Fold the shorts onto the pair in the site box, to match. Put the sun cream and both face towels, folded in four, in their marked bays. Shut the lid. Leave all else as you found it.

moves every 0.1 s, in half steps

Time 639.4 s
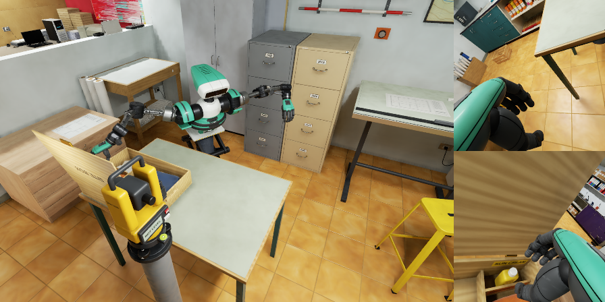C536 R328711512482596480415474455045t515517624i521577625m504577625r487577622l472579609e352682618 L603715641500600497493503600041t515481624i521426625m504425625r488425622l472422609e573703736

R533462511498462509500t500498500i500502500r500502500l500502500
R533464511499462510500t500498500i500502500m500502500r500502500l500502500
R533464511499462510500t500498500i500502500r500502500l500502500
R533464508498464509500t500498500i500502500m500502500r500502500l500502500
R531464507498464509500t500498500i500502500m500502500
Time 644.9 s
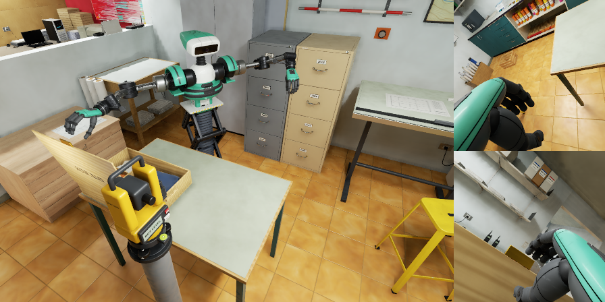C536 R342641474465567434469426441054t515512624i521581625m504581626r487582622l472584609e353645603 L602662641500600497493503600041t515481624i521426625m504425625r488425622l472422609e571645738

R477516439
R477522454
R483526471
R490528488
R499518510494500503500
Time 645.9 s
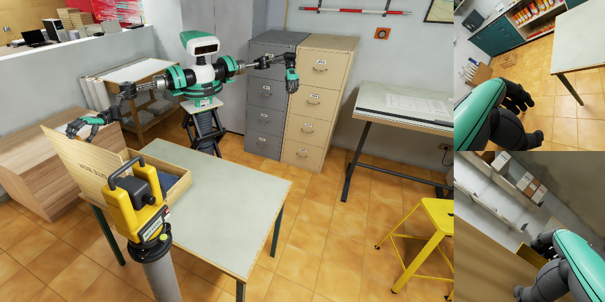C536 R342646474461555426474416452054t515512624i521582625m504581626r487582622l472584609e351643606 L602662641500600497493503600041t515481624i521426625m504425625r488425622l472422609e571645737

R538502565493500505500
R539506573i500499500e476456553
R540514580507500495500e480456558
R542520587515500489500e484452562
R544530591519496485500i500498500e486454566
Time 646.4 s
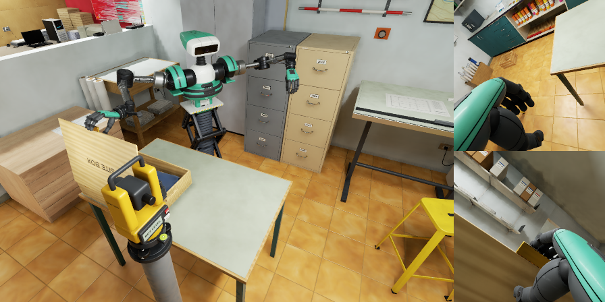C536 R352648492461554425475416453054t515512624i521582625m504581626r487582622l472584609e345630620 L602662641500600497493503600041t515481624i521426625m504425625r488425622l472422609e571646737

R542530590516492479500i500499500e488456570
R541540589513488474500
R539550587507484474500i500501500
R538554586502480477500l500501500
R538558583495478482500t501502500
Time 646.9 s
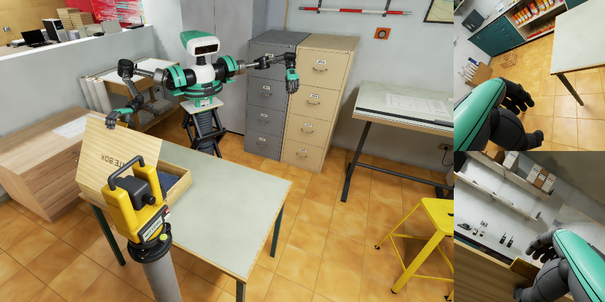C536 R365661519483567427466427441056t515510624i521581625m504581626r487582622l473583609e342622640 L602662641500600497493503600041t515481624i521426625m504425625r488425622l472422609e571645737

R538562578492476485500t501503500
R537566575491474489500
R536570573491472492500t501504500
R537574569493470493500
R536578565493468496500t500505500
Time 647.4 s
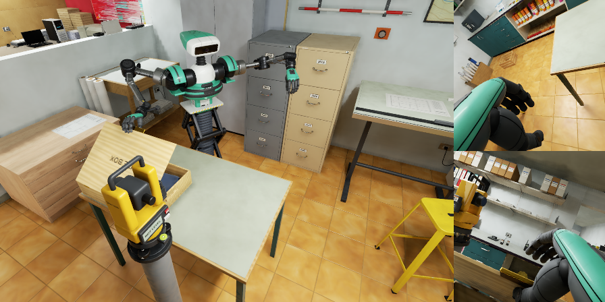C536 R376679538507561421473425440056t515510625i521581625m504581626r487582622l473584609e340628655 L602662641500600497493503600041t515481624i521426625m504425625r488425622l472422609e571645737

R534580564493468502500e497530524
R532584559492470506500e496526502 L500500500
R532588554490472508500
R528588547492476509500
R524584539492484512500t500503499
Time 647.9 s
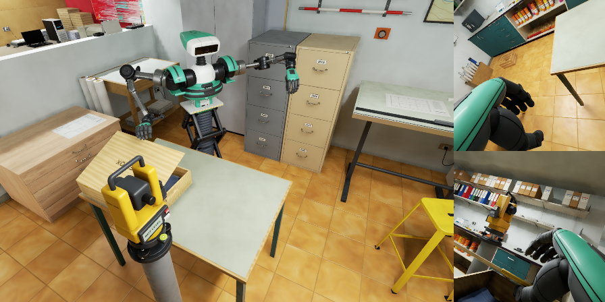C536 R385701554524555420492419442053t515513625i521581625m504581626r487582622l473584609e339636653 L603662641500600497493503600041t515481624i521426625m504425625r488425622l472422609e571646737

R521582530494490513500e494532429
R518580525495494514500e500528408
R514574518495498514500t499502500e509526392
R512568511495498514500e519528390
R509556505498498511500e524526405
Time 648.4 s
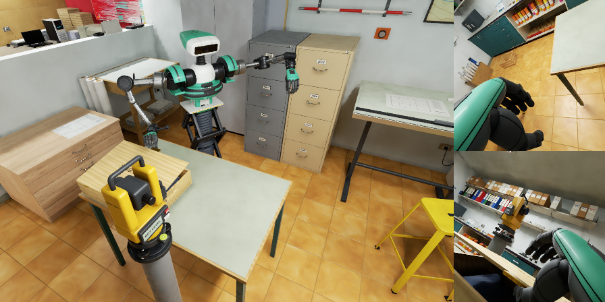C536 R389721561523553418504416446054t515512624i521581625m504581626r487582622l473584609e340644629 L602662641500600497493503600041t515481624i521426625m504425625r488425622l472422609e571645738

R506544503499500510500e524524430 Le501506499
R503532503499502507500e523520442
R504534504499500507500e522524449
R503526503
R501522501499500504500t500503501
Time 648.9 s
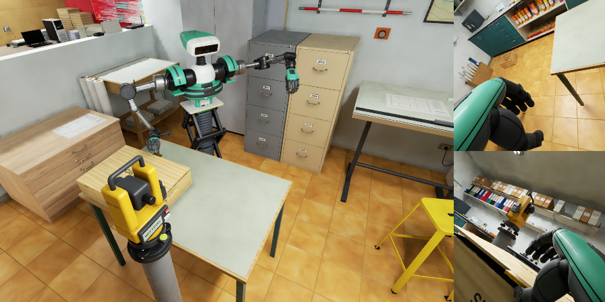C536 R390731562520553417509415448054t514512624i521581625m504581626r487582622l473584609e346650613 L602662641500600497493503600041t515481624i521426625m504425625r488425622l472422609e571645738

R503516500t501503501
R503512500
R503512500500500503500
R500512500
R500510500
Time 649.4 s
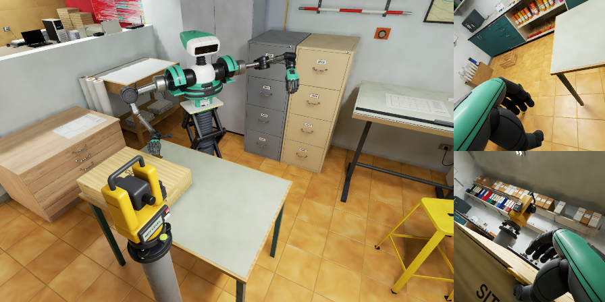C536 R391735561519553417511415449052t515514625i521581625m504581626r487582622l473584609e349653609 L603662641500600497493503600041t515481624i521426625m504425625r488425622l472422609e571645738

Rt500499500
Rt500498499
hold
hold
hold
R504500520
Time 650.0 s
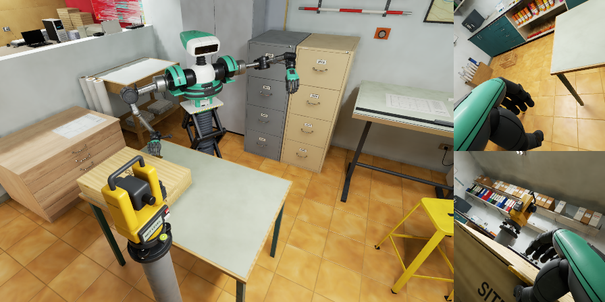C536 R391735562518553417511415448053t515513624i521581625m504581626r487582622l473584609e350654609 L603662641500600497493503600041t515481624i521426625m504425625r488425622l472422609e571645738

R506498541
R505488554501500501500
R501474555504500501500e488478516 Le500502500
R491446551507500501500
R481422545511500502500e472402558
